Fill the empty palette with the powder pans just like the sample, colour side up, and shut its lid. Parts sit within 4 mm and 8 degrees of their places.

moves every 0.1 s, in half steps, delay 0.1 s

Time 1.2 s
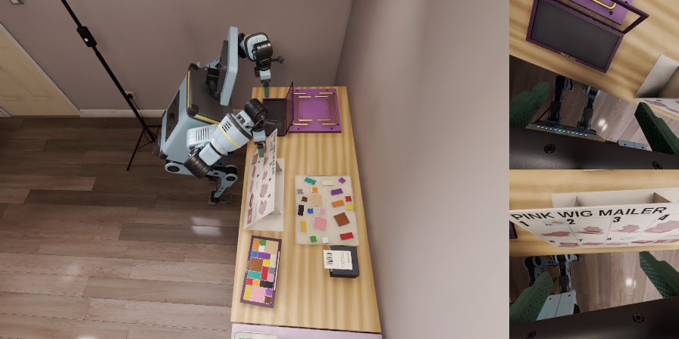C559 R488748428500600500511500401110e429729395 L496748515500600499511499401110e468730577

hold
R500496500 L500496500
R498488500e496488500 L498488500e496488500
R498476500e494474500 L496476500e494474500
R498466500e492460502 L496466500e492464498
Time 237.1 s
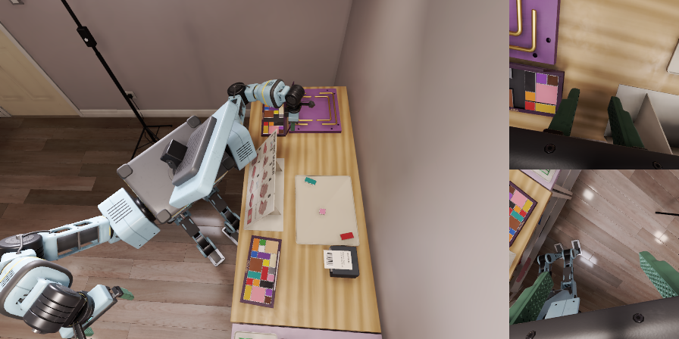C559 R391697261500600500427500431110e331676295 L532779472500600500489500401038e471749508

L538504393
L536514394500504500500
L535526396500504500500
L533536397500504498500
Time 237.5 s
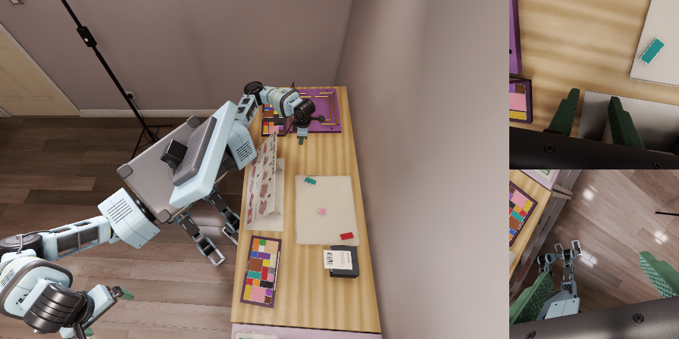C559 R391697261500600500427500431110e331676295 L540781449500600501487501401038e491746503

L529544399498504498500
L524550403498504500500
L524552405500504500500
L524554403500504498500
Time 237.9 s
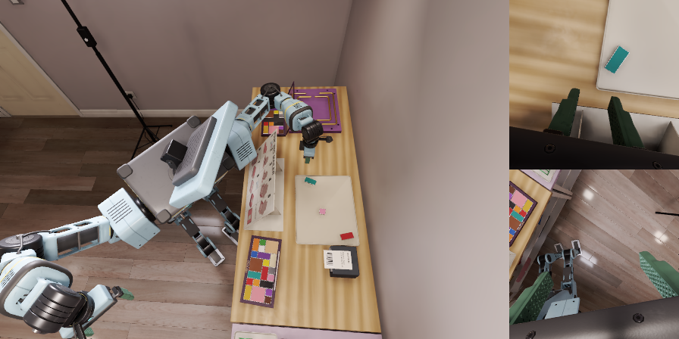C559 R391697261500600500427500431110e331676295 L546791428499600501484501401038e510742492

L522554403498504498500
L522554403
L526554402498504498500
L529554399e573472404
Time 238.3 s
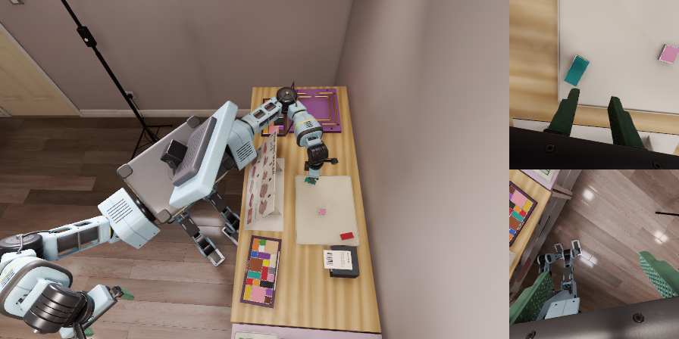C559 R391697261500600500427500431110e331676295 L550803407500600500482500402038e526737476

L530552401e564472392
L531548409500502498500e553476394
L530550422e541480399
L527542439
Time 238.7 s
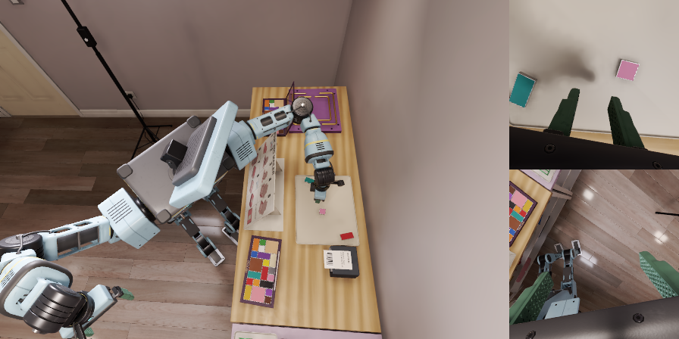C559 R391697261500600500427500431110e331676295 L556814386500600501480501402038e538732453

L519532457
L509522477
L504510491
hold
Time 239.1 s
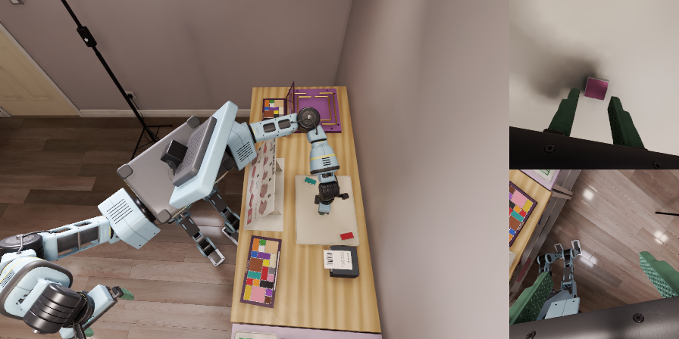C559 R391697261500600500427500431110e331676295 L560820378500600501480501402038e541732445

hold
L502508502
L502516502500502500500e501500496
L500518502e502492489
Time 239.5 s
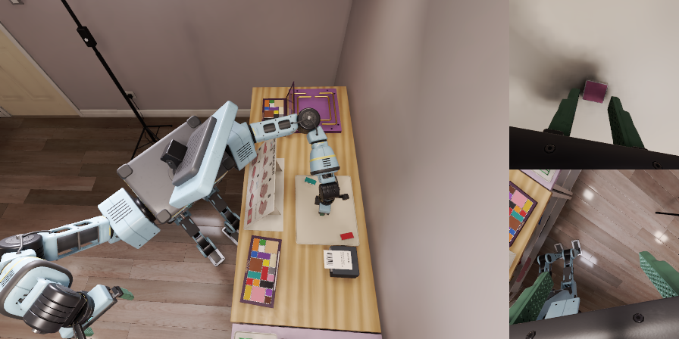C559 R391697261500600500427500431110e331676295 L560822378500600500479500402038e541732444

L500514500e502492489
L500510500
L498508500
L500502500
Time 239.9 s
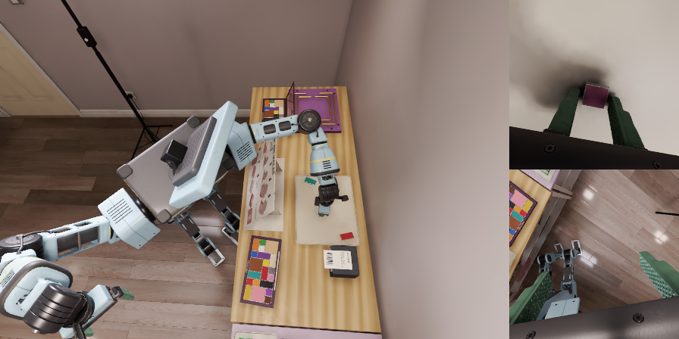C559 R391697261500600500427500431110e331676295 L560824378501600500479500402038e541731443

hold
hold
L500500500500500500487
hold
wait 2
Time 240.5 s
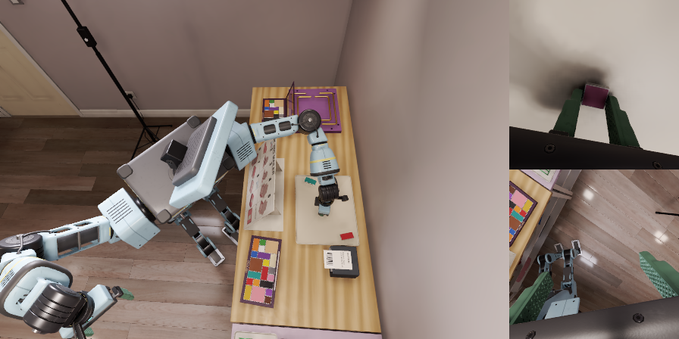C559 R391697261500600500427500431110e331676295 L560824378501600500479500402029e541731443

L500498500
L499482504500500500495
L501462512
L501448534
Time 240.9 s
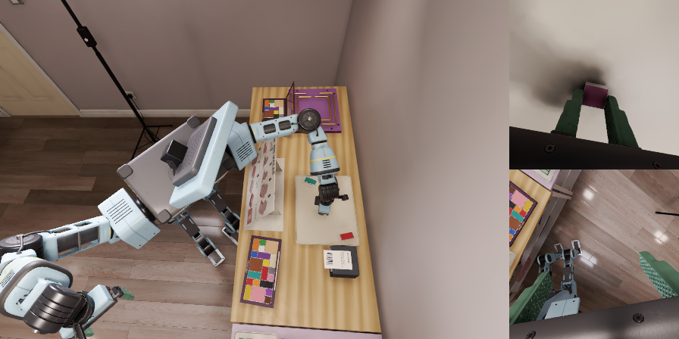C559 R391697261500600500427500431110e331676295 L560820379501600500479500402029e540730445

L499444560
L500444582500498500500
L500446594
L495448599500496502500
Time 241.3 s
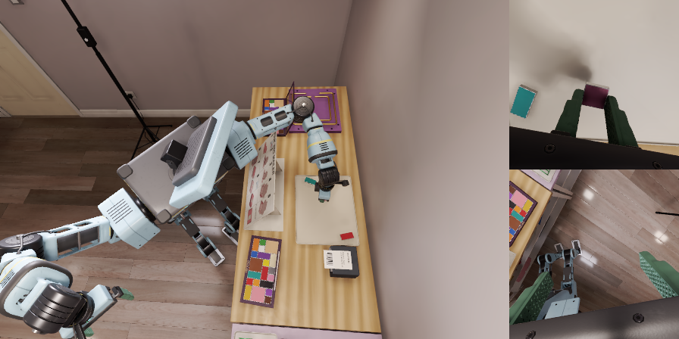C559 R391697261500600500427500431110e331676295 L560808395501600499480500402029e533731465

L489450601
L481452600502496502500
L475454602502496500500e425568580
L471454601e423564568
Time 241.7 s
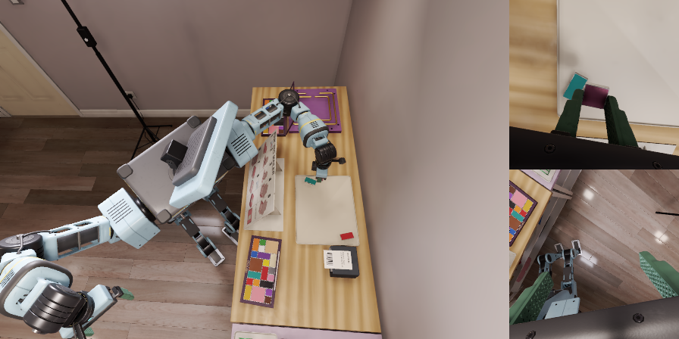C559 R391697261500600500427500431110e331676295 L556797417501600499483499402029e518744485

L469454601502496502500e426554555
L465454600502496502500e424552547
L460454599502496502500e424528545
L456458598502496502500e419502549
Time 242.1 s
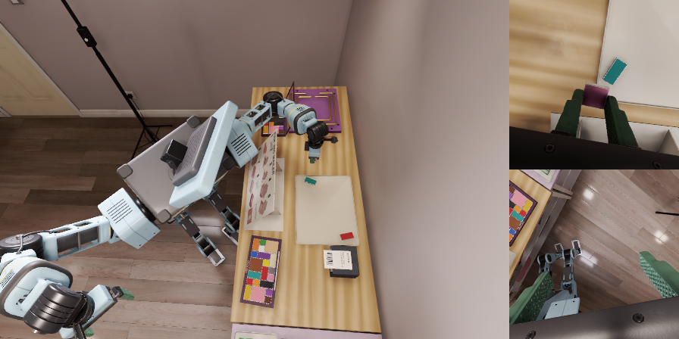C559 R391697261500600500427500431110e331676295 L549787438501600499485499401029e501754496

L452464601502496502500e412484548
L450466599500496500500e402476546
L446470598500496500500e396464541
L444478598502496502500e393478534
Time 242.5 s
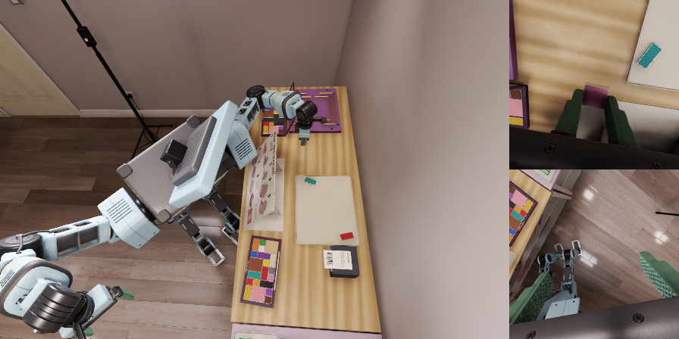C559 R391697261500600500427500431110e331676295 L537780459500600499488499401029e480750506

L444488598502496502500e400494520
L446500600500496500500e390484514
Re500498500 L449508601500496500500e395486507
L452522601502496500500e405498498
